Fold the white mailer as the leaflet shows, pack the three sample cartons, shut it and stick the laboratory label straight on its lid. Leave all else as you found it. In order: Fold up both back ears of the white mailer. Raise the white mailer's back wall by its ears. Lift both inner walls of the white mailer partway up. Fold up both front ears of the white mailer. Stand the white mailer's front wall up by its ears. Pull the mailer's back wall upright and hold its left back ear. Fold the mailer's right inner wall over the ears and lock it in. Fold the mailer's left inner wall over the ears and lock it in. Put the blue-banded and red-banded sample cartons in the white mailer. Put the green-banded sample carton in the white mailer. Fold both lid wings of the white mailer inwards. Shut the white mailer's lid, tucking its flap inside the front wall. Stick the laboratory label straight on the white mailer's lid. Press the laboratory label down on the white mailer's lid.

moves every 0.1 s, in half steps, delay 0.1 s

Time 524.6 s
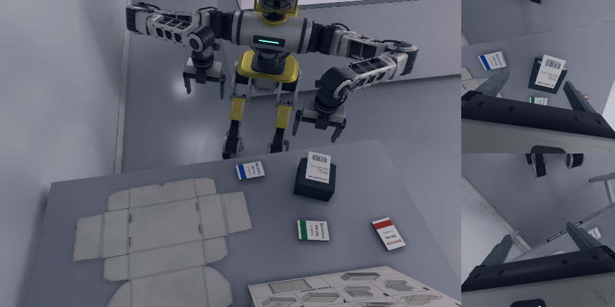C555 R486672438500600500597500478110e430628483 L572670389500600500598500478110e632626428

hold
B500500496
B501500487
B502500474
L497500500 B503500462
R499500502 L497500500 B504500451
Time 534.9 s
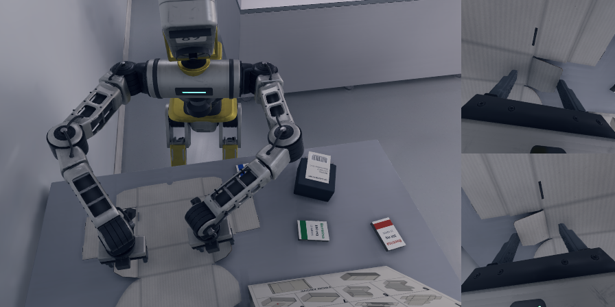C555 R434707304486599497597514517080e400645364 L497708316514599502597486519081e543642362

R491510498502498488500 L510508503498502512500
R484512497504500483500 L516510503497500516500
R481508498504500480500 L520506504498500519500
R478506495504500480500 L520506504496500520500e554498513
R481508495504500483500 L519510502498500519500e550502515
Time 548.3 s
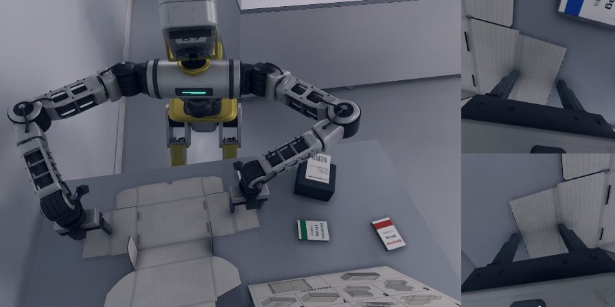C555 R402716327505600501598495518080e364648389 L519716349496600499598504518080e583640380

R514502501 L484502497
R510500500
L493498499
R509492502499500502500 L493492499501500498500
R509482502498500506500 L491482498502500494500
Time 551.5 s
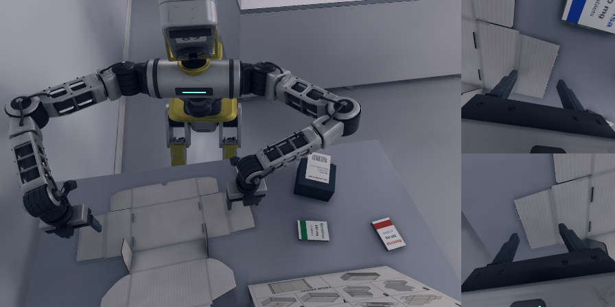C555 R396711325505600501598495519080e364647390 L517711349495600499598505519080e582638380

R507538501 L494538498e490510490
R514518501 L487518497
R517506504 L484504497
R516498503 L484498497
R513478503e503486497 L486478499
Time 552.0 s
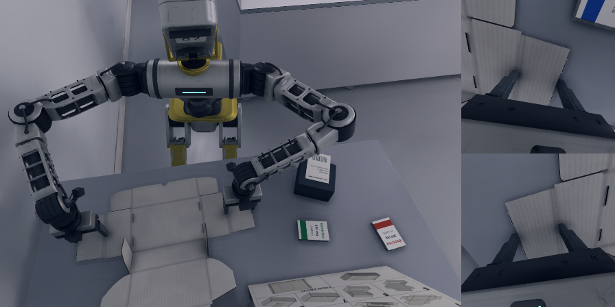C555 R399716326505600501598495519081e365648389 L514716348496600499598504519081e579640377

R517458504501500498496e502476501 L483458496500500503496
R526454506 L475454495
R536464506501498496475 L467462493500500503475
R539470506500498497500 L464466494
R538482508501498498468 L462478492499502502469
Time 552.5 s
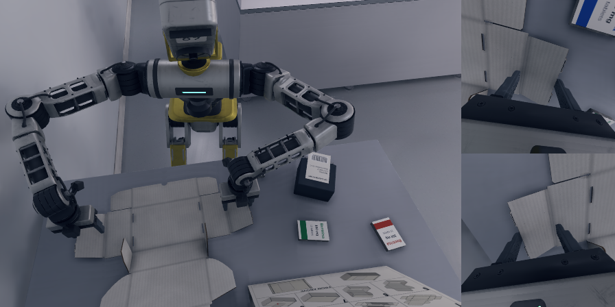C555 R403706327503600500598497519056e366643388 L510706347497600500598503519056e575635375

R520484504500500503500 L478484495500500497500
R516492503499500504500 L483492499501500496500
R510500500
R504502501500500500500 L494500498
R504500501
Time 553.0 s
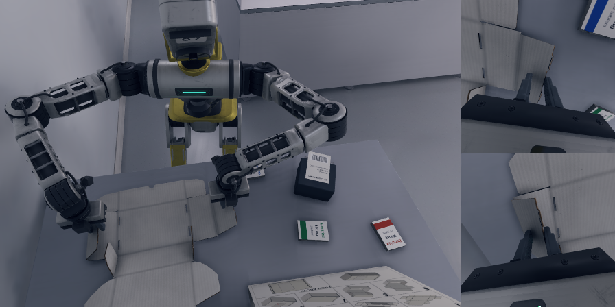C555 R407704327499600500598501519025e367642387 L506704347501600501598499519025e571633373

R504500501501498498490 L496500499499500502475
R504500501501498498490
R504500501500500497490
R507502501500500497490
R507502501500500497490
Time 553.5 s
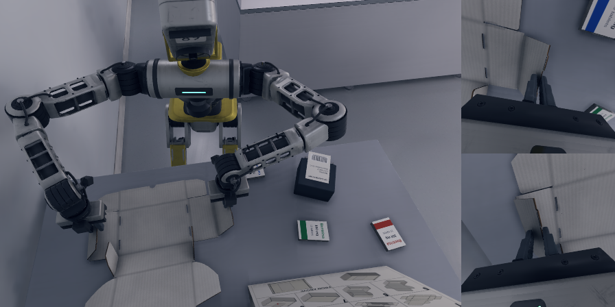C555 R406703327498600499598502519017e367642387 L506703346501600500598499519007e571633373

R510502500501498496492
R510498500501498496492
R517482501502500494492 L498498499
R524464502 L498486499
R536452501501500493493 L500480497
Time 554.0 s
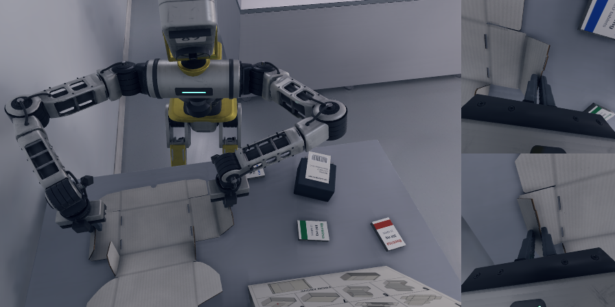C555 R407701327498600500598502519013e368640386 L505701346500600500598500519005e571632373

R547448500501500496494 L501478498
R554450500 L501472496e496480505
R561456501 L495462493
R564464501 L492460491
R568470499500500497490 L492460488
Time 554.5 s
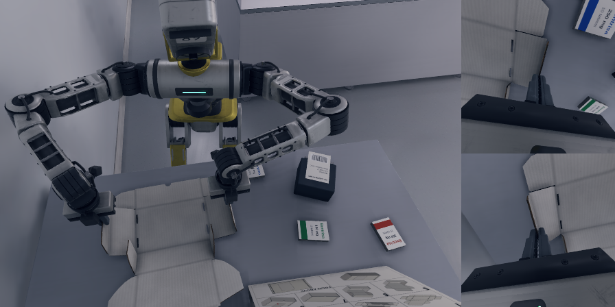C555 R420688327498600500598502519005e374635381 L506693345501600500598499520003e570628374

R570478500e535482477 L490462487
R572484500e537482476 L487466484
R574492498e542488475 L484472479
R564498498 L488478477
R514508493 L518496491
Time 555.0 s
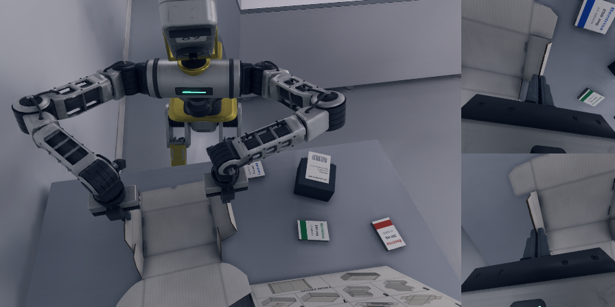C555 R439683328498600500598502519002e386631374 L503684340501600500598499520003e566625373

R462518490 L549514504
R438534488 L561530511
R440550487500500500540 L555536509502500501540
R467550493501500498540 L535526505501500498540
R487522497500500497540 L513508500501500498540
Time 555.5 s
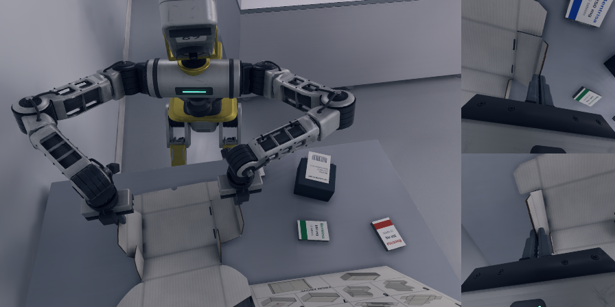C555 R429689325499600501598501519034e379635377 L515689342499600500598501520022e577630379

R497498500498500499518 L502498501501500498523
hold
hold
R499494504500500500506 L499496504500500500506
R496470527 L493470528e504480511
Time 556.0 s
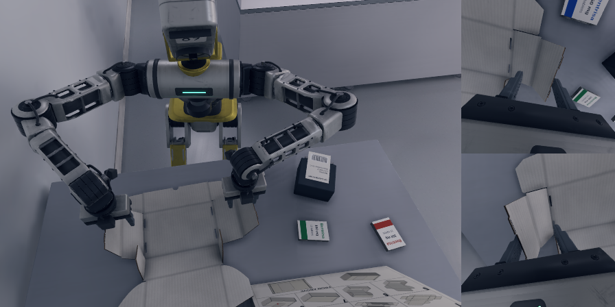C555 R429690325500600500598500519067e379635377 L516690342500600501598500519067e577629379

R493450556500500500507 L487448554500500500507e506464521
R494462580 L476462576
R496494590500500500506e455494546 L470494587500500500505
R498522591501500498500e459502544 L469522586
R501540584e462516536 L471540577500500503500
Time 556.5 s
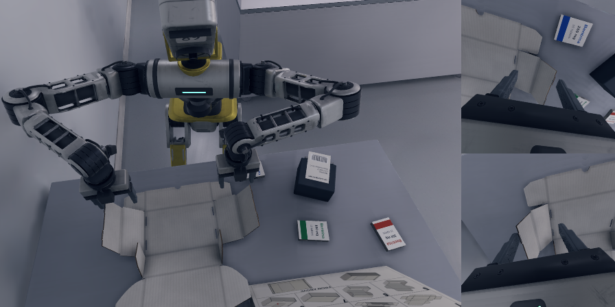C555 R427684346500600499598500520079e368633388 L509684362500600500598500519079e578623382

R504564555503500497500e478528518 L475564549
R508586525502500494500 L484586520501500506500
R508594506502500494500 L489594504499500507500
R508586499501500496500 L493586496499500507500
R507556498501500496500 L495554496
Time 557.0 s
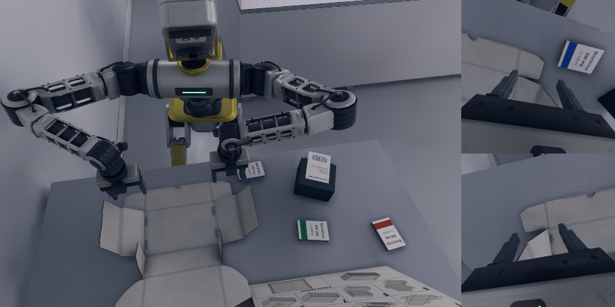C555 R429704353504600501598496519079e365642389 L505704368496600499598504519079e576632377

R503522500 L498522499
R500504500
hold
hold
hold
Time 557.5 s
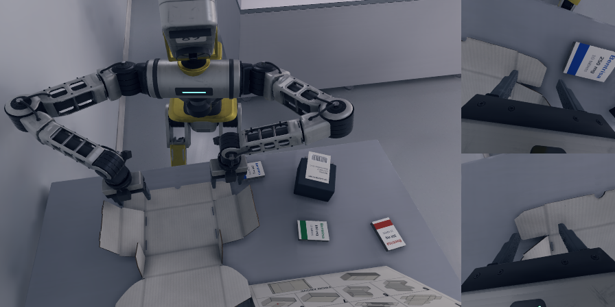C555 R429709353505600501598495519079e365643389 L504709368495600499598505519079e576634376

R489498504500504500500 L489500494500504500500
R478498508500506500500 L481500492500506500500
R479498506500504500500 L481500495500504500500
R487498503500502500500 L490500497
R496500502500502500500 L497500497500502500500
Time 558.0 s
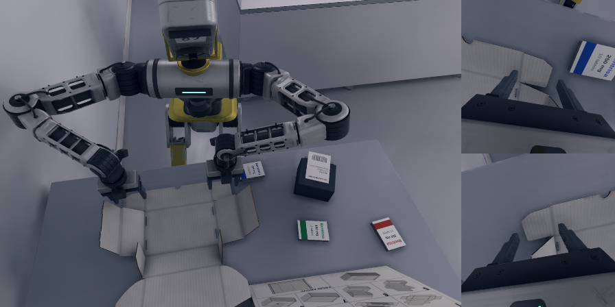C555 R425708354505600501599495516079e362644392 L501709367495600499599505516079e573634374

hold
R500500500
L500500500
R500504500 L500504500
R500526497 L497524500
R500548497 L496544499499500502500e488516490
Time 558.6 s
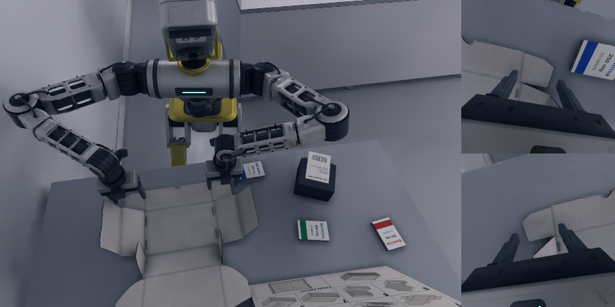C555 R425712354505600501599495516079e362645392 L500712367495600500599505516079e572635373

R501542498 L493538499
R507520501e508498491 L491520498
R513506503e509494489 L488508498
R516502503 L486502499
R510502500 L488500498
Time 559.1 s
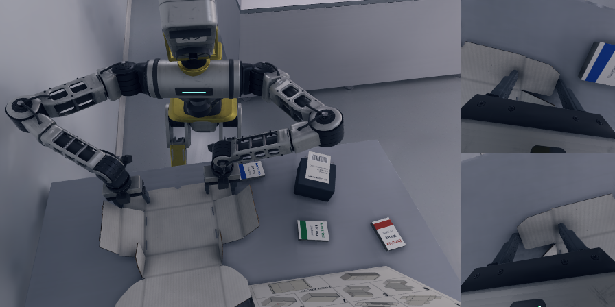C555 R427716354505600501599495515080e364646390 L498716366495600499599505516079e569637371

R506500502500500500500
R507494501499500502500 L496492499500500497500
R507484501498498506500 L494484498501500493500
R509478502498498509500 L491478498502500491500
R512476502498500512500 L488476498500500490500
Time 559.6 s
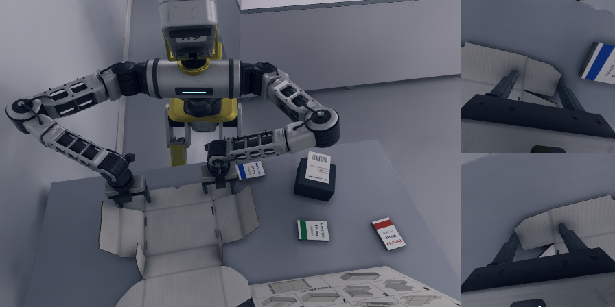C555 R428714354499600499599501516080e366644387 L498714366501600500599499516080e565635369

R516476503498500512500 L484476497502500488500
R517478504498500512500 L483476496502500488500
R517482504500500510500 L481480498500500490500
R516488503499500507500 L484486497501500493500
R513494503499500504500 L487492497501502496500
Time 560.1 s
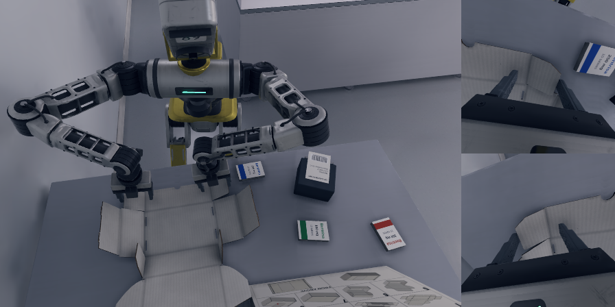C555 R431708355486599498598514515081e372640382 L495708366513599502598487516080e556631367

R509498502
R497504500502498494500 L503504500499500507500
R487510500503500487500 L513508500497500513500
R481510498502500481500 L517508501496500517500
R480506496502500481500 L517506504498500519500
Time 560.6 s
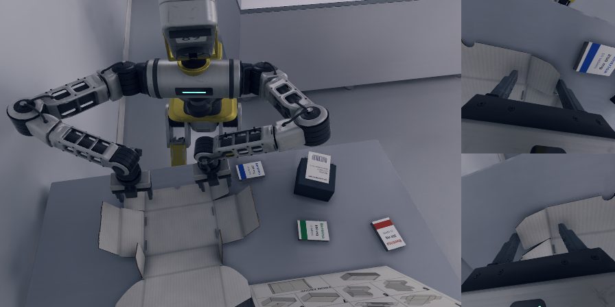C555 R428709355495600499599506516079e368641385 L497709366505600500599495516079e561632368

R481506498502500481500 L519506505498500519500
R483510496502500481500 L520510504498500519500
R487522497502500488500 L514524501498500512500
R494536501 L506536499
R504530501 L494530498
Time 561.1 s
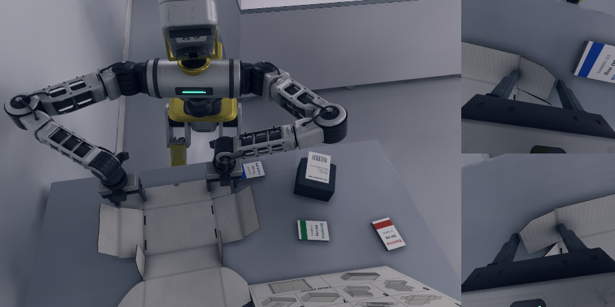C555 R425714354505600500599495516079e362646392 L501714366495600499599505516079e572637372

R514514501 L486514499
R517504501 L483504499
R516500503 L484498497e485494493
R513486503e505488494 L487486497e491484498
R512470502e507480495 L488472498
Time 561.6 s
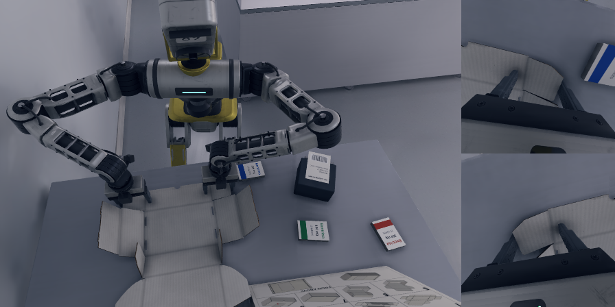C555 R429715354505600500599496516080e364646389 L497715366495600499599505516079e568636370

R516464503500500497500 L484462497499500504500
R522462505502500494500 L478460495
R532462505502500491500 L468460495498500509500
R542464506502500488496 L458464494497500513497
R551468508503500484500 L451470493497500516500
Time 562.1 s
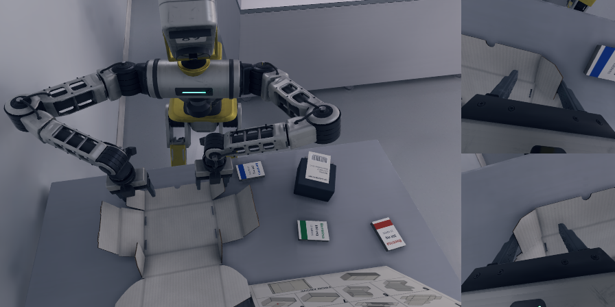C555 R436705356511599501598489516078e366642388 L490705365489599497598512516078e566632370

R551476508502500481484 L449476492498500519485
R542488506503500477500 L457488493498500522500
R535498505505500475484 L465498495497502526483
R527512504505500475500 L473510496497502526500
R525522505503500477491 L477522497497500523492
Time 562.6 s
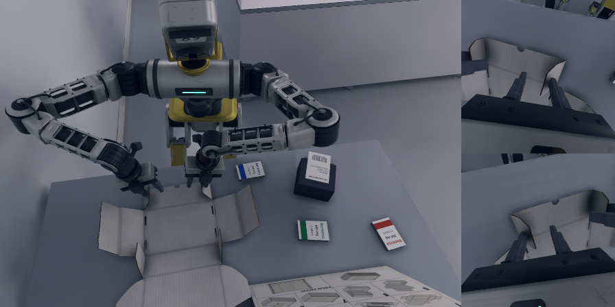C555 R447703358533594505593467515037e366645388 L478703363467594495593534515038e567637370

R522530502502500481500 L478532498496498517500e507524498
R519536502502500488500 L481536498498500512500e497520495
R514538501 L484538497
R512534502 L490534497499500502500
R506520502e505502494 L494520498
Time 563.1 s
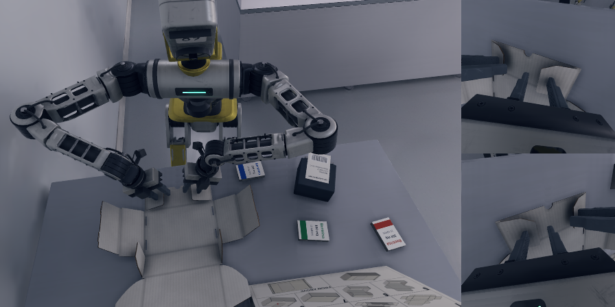C555 R452712358539592506591460514038e366650387 L474712362460591493590541514038e566643368

R500502500e500494500 L500502500501500498500
R488480498498500512500e503480497 L516478503503500487500
R473460496497500523500e507466495 L533456504503500471497
R463460495494500529500 L543456507499498466500
R458472494494500529495 L546472507497498466500
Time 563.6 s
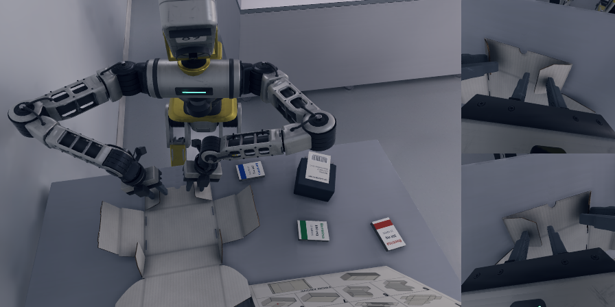C555 R447706358526596504595474515038e367644386 L480705363476597494596525515035e563635369

R462484492490500525500 L540488505489498470497
R462496492482502522497 L533500504479498475494
R464504494478502521500 L530506504475498477500
R467506493478502518500 L529506503474496478500
R477504494483502512500 L520504501481498485500
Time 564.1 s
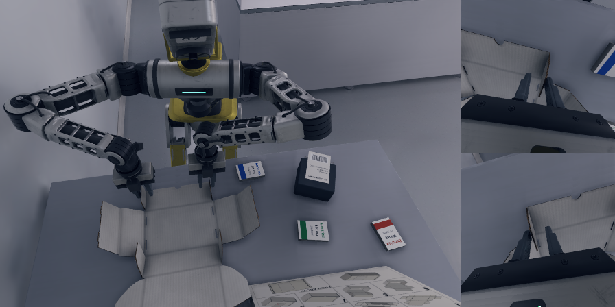C555 R437705356506599487599496516029e366640388 L489704364500597476599504516029e556626369

R487502497491500505500 L512502502489500491500
R494502498497500503500
R498502499499500502500 L502500501498500499500
R500500500 L500500500
hold
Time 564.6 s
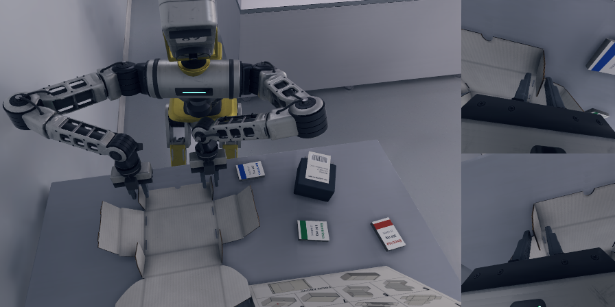C555 R435705355503598483599500516029e366641388 L491705364504596471599500516029e554625369

hold
hold
L500500500500500500471
hold
hold
hold
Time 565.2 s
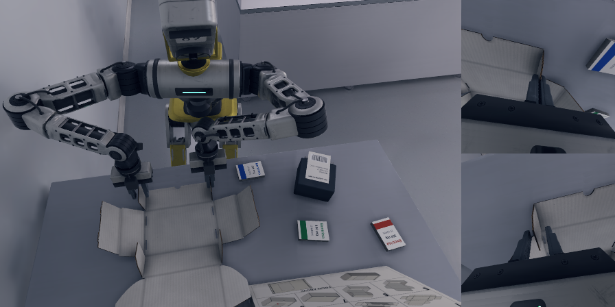C555 R435705355503598483599500516029e366640388 L491705364504596471599500516002e554625369

R501500496497500500500 L501498496507500501500
R502498491493500499500 L502494491522500502500
R503496487490500500497 L502492488530498504500e525510505
R503496484488500498500 L501494486533498504500
R503496484488500498500 L501494486533500504500
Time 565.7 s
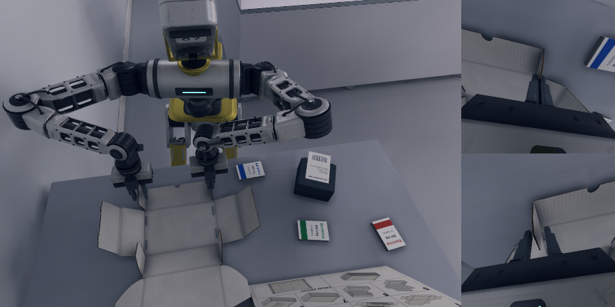C555 R435704352503597476599500516026e366640388 L491703362502599490599500516002e559627369

R503496484488500498500 L503496484535500505500
R503496484488500498500 L503498484535500505500
R503496484490500497500 L503498484535500505500
R501496486490500497500 L503500484535500505500
R501496486488500498500 L503500484535500505500
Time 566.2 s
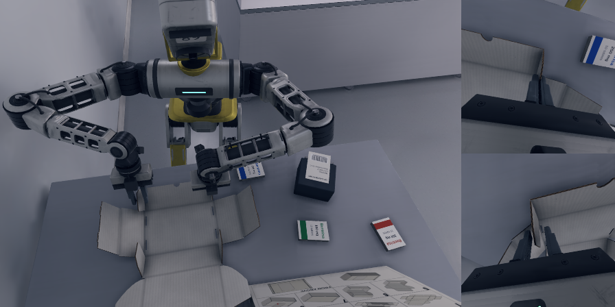C555 R436703348506593465599500516026e365641389 L492701357496597525599500516002e561635368

R503496484488500498500 L503502484535500505500
R503496484488500498500 L503504484535500505500
R502496488 L502504488526500503500
R499498494497500500500 L501502496512500502500
hold
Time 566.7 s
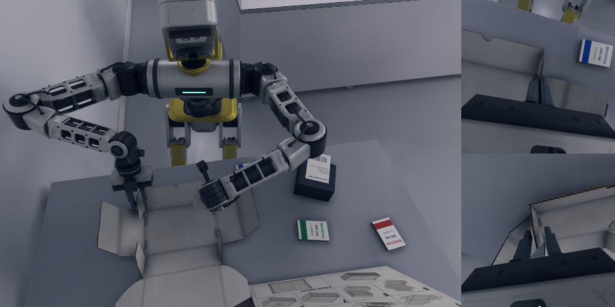C555 R436702345506591459599500516026e365642389 L492702354493589544599500516002e558642365

R500500500
hold
R500500500500500500474
hold
hold
hold
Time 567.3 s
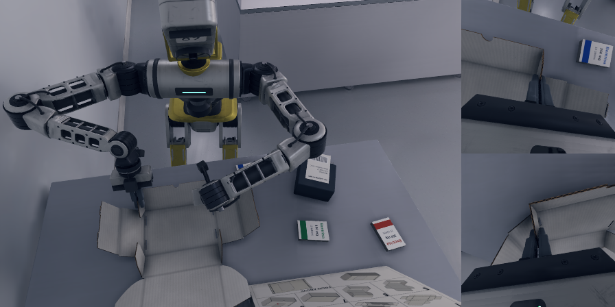C555 R436702345507591459599500516002e365642389 L492702354492589544599501516002e558642365

L502502501503500500522
hold
hold
R500502500
L499498494498500499500
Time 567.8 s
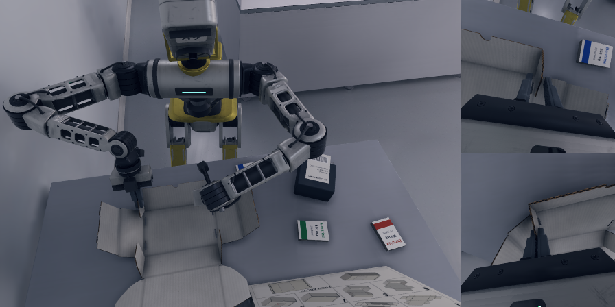C555 R436702345507590458599500516002e365642390 L493702354492589545599500516024e558642365

L504494467487500497500e490480500
R501502498504500501500e504494495 L509492435477500497500
R501504493516500503500e514486486 L512496422474500497500
R501506486529500506500 L512508422475500495500
R501508483535502505500 L511520424478500495500
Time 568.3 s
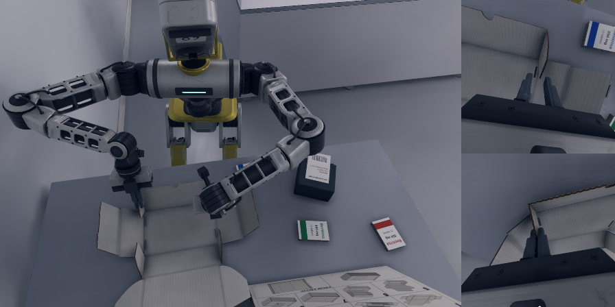C555 R437702344506594465599500516002e367640387 L495701341495595530599500516024e555639365

R501506483536502506500 L510524431481500498500
R503508484536500506500 L507518459488500498500
R503510484533500507500 L504506485
R503510484533500507500
R501512486535500505500
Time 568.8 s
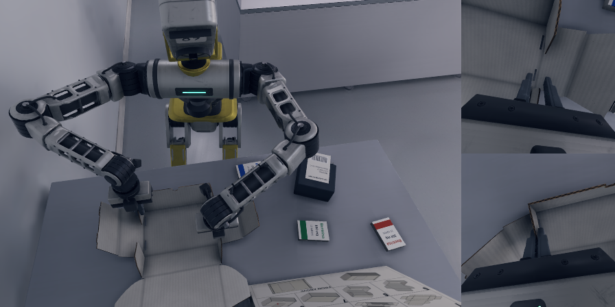C555 R437704339500600498599500516002e377640377 L497705329497598520599500516024e553640364

R503512487535500505500
R503514487533500507500
R503514487533500507500
R500512490532500505500
R501510493519500502500
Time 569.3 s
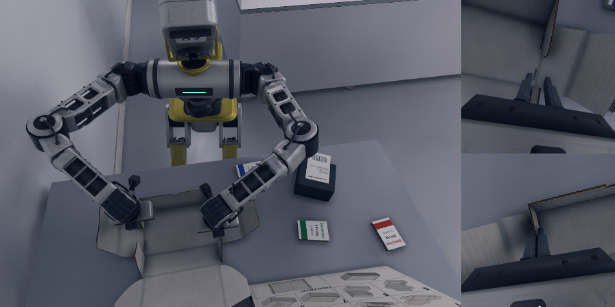C555 R438707336495595530599500516002e391644368 L497705329497598519599500516024e553640364

R500506497506500502500
R500502500502500501500
hold
hold
L501508483506500502500
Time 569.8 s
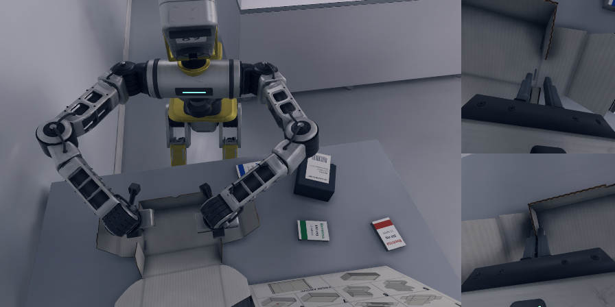C555 R438708335494593536599500516002e393645367 L497705329497598519599500516024e553640364

L504514464513500503497
L504518457516500503500
L503516458513500503500
L503512471509500502500
L503506484506500499500
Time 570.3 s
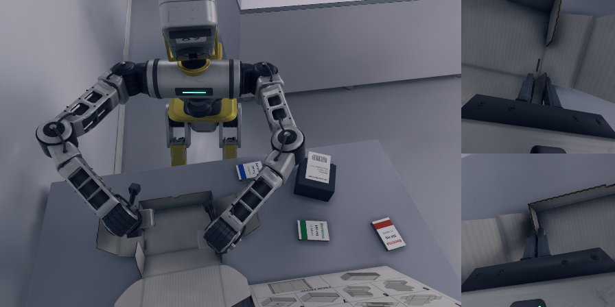C555 R438708335494593536599500516002e393645367 L498708319494595531599501516021e542648361

L501502493503500500500
L500502497
hold
L501500498500500500479
L500500500
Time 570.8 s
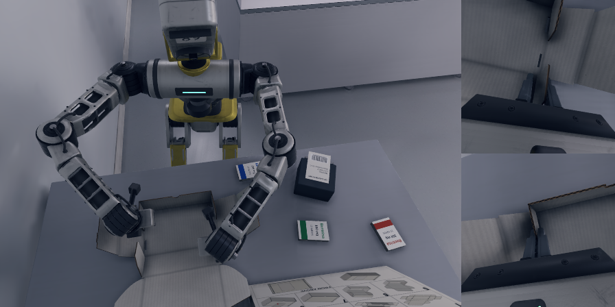C555 R438708335494593536599500516002e393645367 L498709318494594533599500516021e539649361

hold
hold
L500500500496500499500
L500500503484500497500
L499500507473500496500e549468507
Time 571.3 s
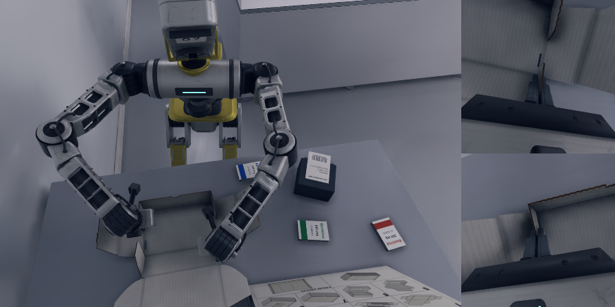C555 R438708335494593536599500516002e392645367 L498709319495596527599500516003e543647361

L499500507468500495500
L499502507468500495500
L499502507468500495500
L498502509468500495500e528470513
L500502510468500495500e521468512
